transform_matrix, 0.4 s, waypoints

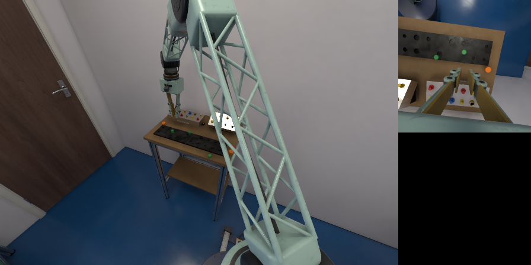R 908 30 1002, -1 2 -100, 72 70 1, 22. Base. Head -21 39. Camera 61 181 1522, 72 -28 -63, -36 -93 0
matrix: -0.698 0.716 -0.005 0.908 0.716 0.698 0.018 0.030 0.016 0.009 -1.000 1.002; gripper: 0.022
base: 0.000 0.000 0.000
head: -0.367 0.682

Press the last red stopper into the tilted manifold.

matrix: -0.553 0.831 0.055 0.806 0.780 0.494 0.385 -0.054 0.293 0.256 -0.921 1.002
head: -0.365 0.683
